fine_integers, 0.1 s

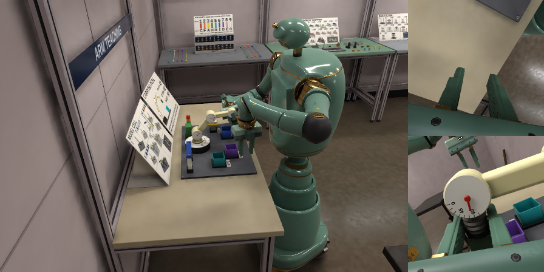R 336 -48 1021, 0 100 1, 97 1 -23, 29. L 333 305 1049, -1 0 -100, -98 -21 1, 33. Base. Camera 525 1341 1727, -2 -87 -50, -100 5 -5
33642,-4818,102068,-12983,-10321,-10393,2932,33294,30463,104937,24422,-19679,-84,3251,0,0,0

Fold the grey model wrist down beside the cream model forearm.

33432,-4847,100099,-12235,-11671,-11685,1767,33286,30455,104947,24427,-19680,-82,3251,-8,-15,-2
